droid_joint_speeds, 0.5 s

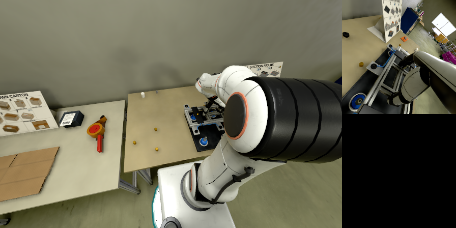R joints 16 -3 129 -62 61 84, 445 -234 140, 0 2 -100, 2 -100 -2, 113, tips 21 0 177, 34 134 178, 9 135 178, -15 61 80, -31 59 72. Torso joints 514. Base. Camera 16 141 725, 62 -12 -78, -19 -98 0

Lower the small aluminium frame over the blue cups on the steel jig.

[0.33, 0.01, 0.08, -0.01, -0.31, -0.04, 0.28, 0.000, 0.000, 0.000, 0.000, 0.000, 0.000, 0.000, 0.000, 0.000, 0.000, 0.000, 0.000, 0.000, 0.000, 0.000, 0.000, 0.000, 0.000, 0.000]
